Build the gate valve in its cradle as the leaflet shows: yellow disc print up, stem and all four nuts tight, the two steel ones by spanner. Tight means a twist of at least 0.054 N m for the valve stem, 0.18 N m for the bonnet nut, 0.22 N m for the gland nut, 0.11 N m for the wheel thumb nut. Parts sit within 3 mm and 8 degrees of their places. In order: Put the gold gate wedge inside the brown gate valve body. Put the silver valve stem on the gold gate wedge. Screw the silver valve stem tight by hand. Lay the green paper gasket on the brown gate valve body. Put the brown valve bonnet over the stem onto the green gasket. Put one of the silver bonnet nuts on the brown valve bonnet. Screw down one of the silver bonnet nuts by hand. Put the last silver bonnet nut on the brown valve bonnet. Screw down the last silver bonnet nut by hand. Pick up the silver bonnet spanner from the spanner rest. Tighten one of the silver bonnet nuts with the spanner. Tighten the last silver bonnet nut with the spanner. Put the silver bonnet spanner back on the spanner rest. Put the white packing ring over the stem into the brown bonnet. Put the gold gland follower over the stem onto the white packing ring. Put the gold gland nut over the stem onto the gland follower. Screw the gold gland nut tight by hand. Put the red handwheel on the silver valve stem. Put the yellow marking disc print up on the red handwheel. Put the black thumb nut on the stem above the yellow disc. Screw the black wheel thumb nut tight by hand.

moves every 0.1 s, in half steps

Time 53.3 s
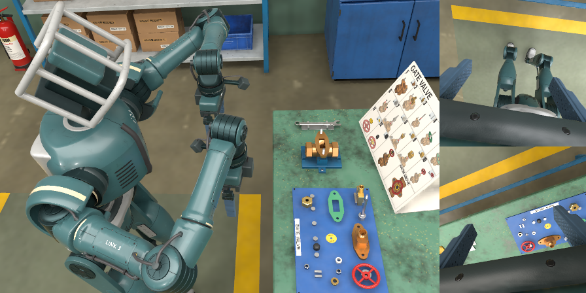C547 R493715413500600500519500598110e463689351 L481716475500600500481500402110e481680547

hold
R500506500 L500506500
R500520500e500518500 L500520500e500518500
R500536500e500536500 L500536500e500536500
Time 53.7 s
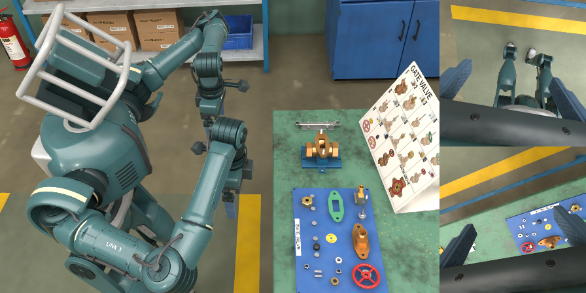C547 R493718413500600500519500598110e463690351 L481719475500600500481500402110e481681548

R500548500e500546500 L500546500e500546500
R500548500e500548500 L500548500e500546500
R500546500e500546500 L500546500e500546500
R500534500e500538502 L500534500e500540500
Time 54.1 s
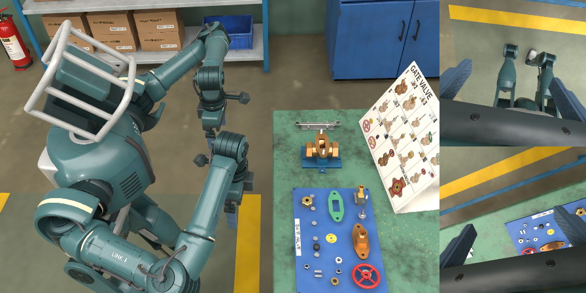C547 R493728413500600500519500598110e463700351 L481729475500600500481500402110e481691548

R500516500e500520502 L500518500e500522498
L500504500
hold
hold
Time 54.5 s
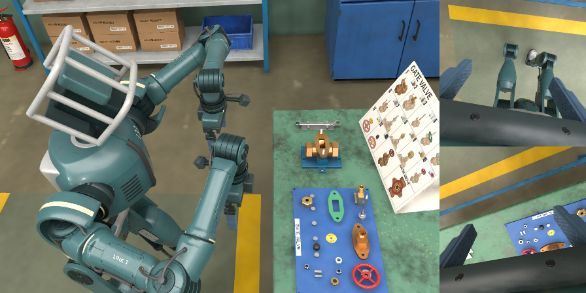C547 R493729413500600500519500598110e463703351 L481730475500600500481500402110e481694547

hold
hold
B501502504
B504506513
B507512525
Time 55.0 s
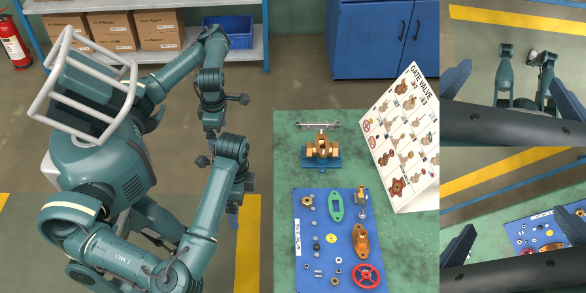C547 R494729415500600500518500598110e465703353 L481730477500600500483500402110e480694550

B510518536
B512523545
B514527554
B516531562
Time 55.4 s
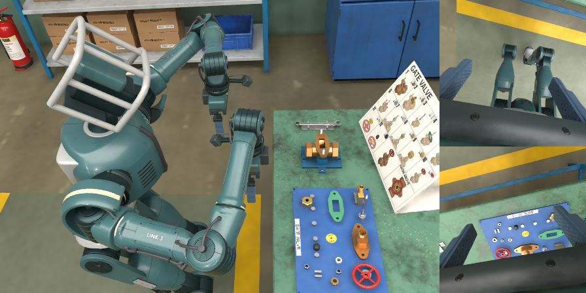C547 R505729437500600500505500600110e484703371 L483730496500600500496500400110e473694568

B518534568
B519536572
B519537574
B519538575
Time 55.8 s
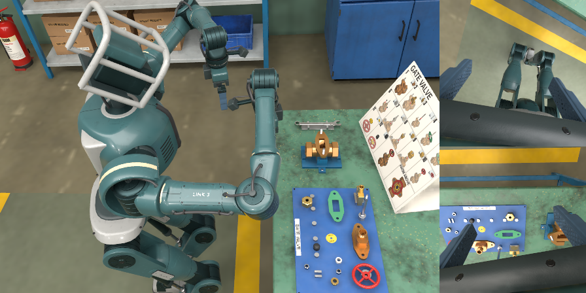C547 R516729474500600500483500599110e509703405 L482730528500600500517500401110e456694596

B518537575
B518536573
B517534568
B516531562
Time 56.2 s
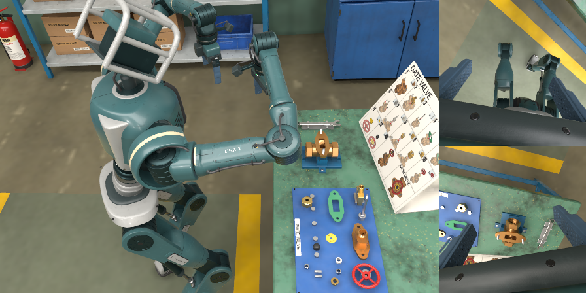C547 R518729514500600500462500593110e526703445 L473730559500600500538500408110e433694620

B515528555
B513523547
B510518538
B507513527
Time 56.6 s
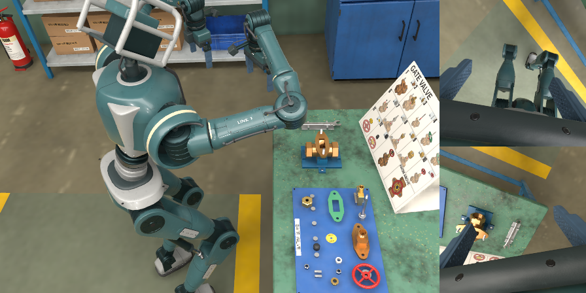C547 R514729541500600500449500586110e533703474 L464730579500600500551500414110e415694633

B504508516
hold
hold
hold
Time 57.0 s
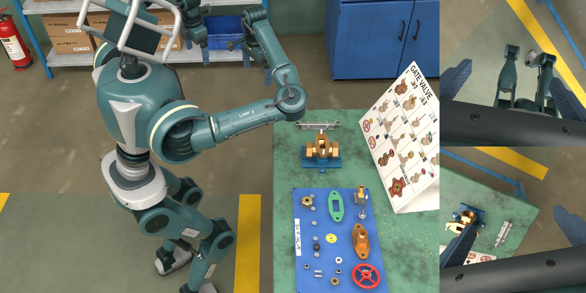C547 R513729545500600500447500585110e533703479 L461730582500600500554500416110e412694635

hold
hold
R506490494500502500500e500484488
R515482483500506500460e499468472
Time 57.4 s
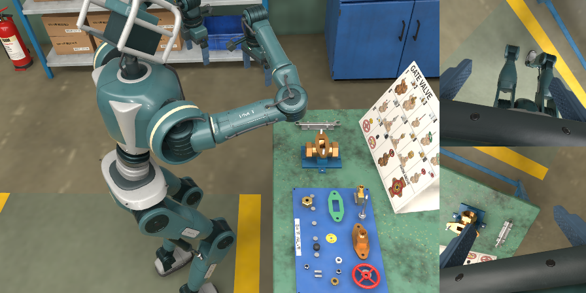C547 R513729545500600500447500585110e533702478 L461730582500600500554500416110e412694635

R535502461500510500460e500464442
R552530440500514500460e501474412
R564542430500516500460e496480402
R565544428500516500460e495500410
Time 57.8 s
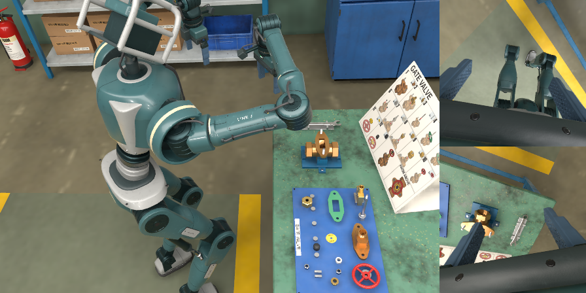C547 R524733534500600500456500590080e533696462 L461730582500600500554500416110e412694635

R567544428500516500460
R569544425500516500460
R569542423500516500500
R567544424500516500500
